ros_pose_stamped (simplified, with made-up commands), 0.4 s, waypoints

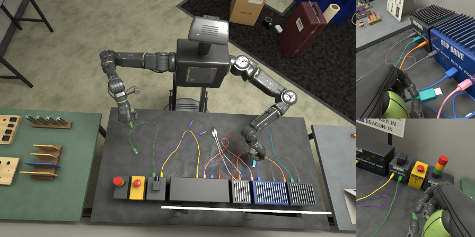R 361 -348 231, 4 38 -93, 100 -7 1, 4, tips 17 33 106, 18 61 108, 6 44 74, -10 40 66, -21 39 59. L 520 341 86, 37 -7 -92, -17 -99 1, 0, tips 18 -37 106, 19 -53 108, 7 -45 64, -10 -43 56, -22 -41 51. Base. Camera 778 -172 1258, -40 5 -92, -1 100 6
right_pose: {position: {x: 0.3608, y: -0.3475, z: 0.2308}, orientation: {x: -0.716, y: -0.671, z: -0.145, w: 0.128}}
right_gripper: {position: 0.0039}
right_thumb: {thumb_x: 0.0172, thumb_y: 0.0333, thumb_z: 0.1064}
right_index: {index_x: 0.0181, index_y: 0.0609, index_z: 0.1079}
right_middle: {middle_x: 0.0063, middle_y: 0.0436, middle_z: 0.0741}
right_ring: {ring_x: -0.0098, ring_y: 0.0401, ring_z: 0.0660}
right_little: {little_x: -0.0215, little_y: 0.0392, little_z: 0.0594}
left_pose: {position: {x: 0.5204, y: 0.3411, z: 0.0858}, orientation: {x: 0.977, y: -0.083, z: 0.193, w: 0.021}}
left_gripper: {position: 0.0000}
left_thumb: {thumb_x: 0.0176, thumb_y: -0.0371, thumb_z: 0.1063}
left_index: {index_x: 0.0192, index_y: -0.0533, index_z: 0.1082}
left_middle: {middle_x: 0.0068, middle_y: -0.0451, middle_z: 0.0637}
left_ring: {ring_x: -0.0104, ring_y: -0.0427, ring_z: 0.0564}
left_little: {little_x: -0.0218, little_y: -0.0414, little_z: 0.0511}
base: {forward: 0.0000, left: 0.0000, turn_left: 0.000}

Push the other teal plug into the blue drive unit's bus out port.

right_pose: {position: {x: 0.3608, y: -0.3475, z: 0.2305}, orientation: {x: -0.716, y: -0.671, z: -0.145, w: 0.128}}
right_thumb: {thumb_x: 0.0172, thumb_y: 0.0332, thumb_z: 0.1064}
right_index: {index_x: 0.0180, index_y: 0.0610, index_z: 0.1080}
right_middle: {middle_x: 0.0062, middle_y: 0.0436, middle_z: 0.0740}
right_ring: {ring_x: -0.0099, ring_y: 0.0403, ring_z: 0.0655}
right_little: {little_x: -0.0213, little_y: 0.0392, little_z: 0.0595}
left_pose: {position: {x: 0.5610, y: 0.4094, z: 0.0628}, orientation: {x: 0.980, y: 0.029, z: 0.195, w: -0.002}}
left_thumb: {thumb_x: 0.0187, thumb_y: -0.0447, thumb_z: 0.1028}
left_index: {index_x: 0.0203, index_y: -0.0458, index_z: 0.1041}
left_middle: {middle_x: 0.0068, middle_y: -0.0451, middle_z: 0.0631}
left_ring: {ring_x: -0.0106, ring_y: -0.0430, ring_z: 0.0563}
left_little: {little_x: -0.0213, little_y: -0.0412, little_z: 0.0512}
base: {forward: -0.0001, left: -0.0001, turn_left: 0.000}
